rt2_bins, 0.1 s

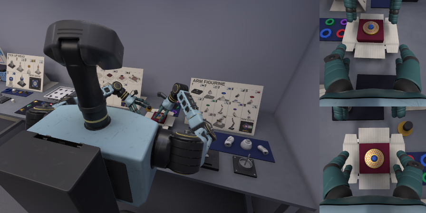R 572 -35 88, 2 52 -85, 100 -3 1, 104, tips 19 -60 131, 19 60 131, -19 60 131, -19 -60 131. L 570 84 85, 0 -77 -64, -100 0 0, 112, tips 19 66 131, 19 -66 131, -19 -66 131, -19 67 131. Base. Camera -228 -252 720, 79 22 -57, 27 -96 0

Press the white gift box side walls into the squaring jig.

0 129 129 126 113 128 128 18 128 128 128 128 128 128 128 128 128 128 128 128 128 128 128 128 128 128 0 128 128 128 128 128 128 128 128 128 128 128 128 128 128 128
